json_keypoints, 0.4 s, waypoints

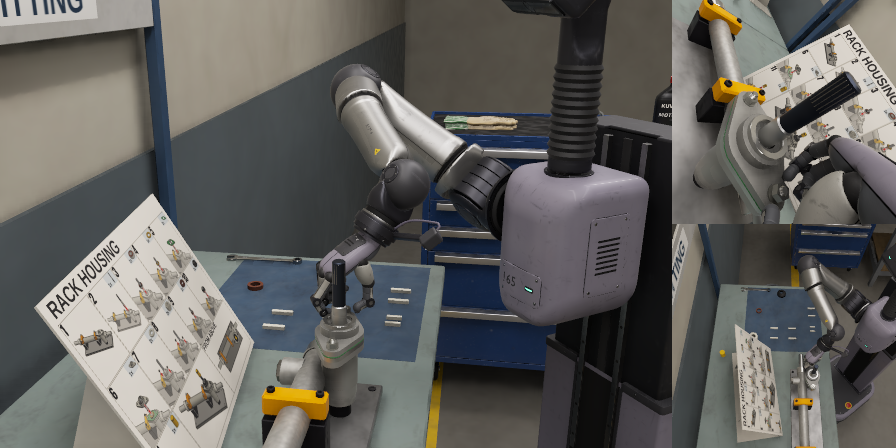R 386 -55 137, 0 0 -100, 100 -5 0, 15, tips 14 20 91, 15 59 92, 5 37 62, -8 34 55. Base. Camera 782 759 572, -41 -86 -31, -90 43 -1
{"arm": {"points": [386.0, -54.7, 257.3, 368.7, -54.3, 137.2, 404.1, -56.0, 137.3], "thumb": [14.4, 19.8, 90.7], "index": [14.5, 59.1, 91.7], "middle": [5.3, 36.7, 62.4], "ring": [-8.4, 34.2, 55.3]}, "base": [0.0, 0.0, 0.000]}

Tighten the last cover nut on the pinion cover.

{"arm": {"points": [386.2, -54.8, 257.2, 373.2, -54.4, 137.1, 399.9, -55.8, 137.2], "thumb": [14.4, 24.8, 90.7], "index": [14.5, 50.6, 91.8], "middle": [5.2, 36.7, 62.1], "ring": [-8.4, 34.2, 55.4]}, "base": [-0.1, 0.1, 0.000]}
